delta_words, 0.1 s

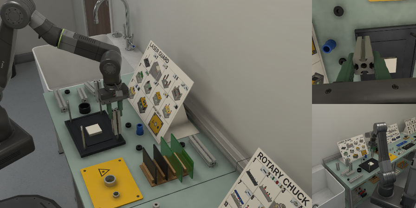R -171 895 1228, 0 100 0, -90 0 -44, 30. Base. Camera 1923, -1 57 82, 100 1 0

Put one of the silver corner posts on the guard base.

R down 21 close 30 B500500500
